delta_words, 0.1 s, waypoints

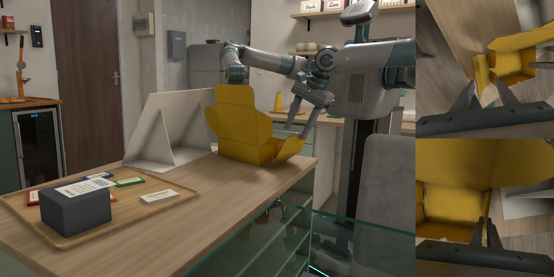R 113 277 1327, 0 100 0, -64 0 77, 11. L 303 209 1096, -25 93 28, -60 -38 71, 60. Base. Camera 345, 0 21 98, 100 0 0

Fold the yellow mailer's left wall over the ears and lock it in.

R down 8 near 1 tipaway 0 close 10 L right 40 up 7 near 34 tipaway 3 tipleft 1 B500501500
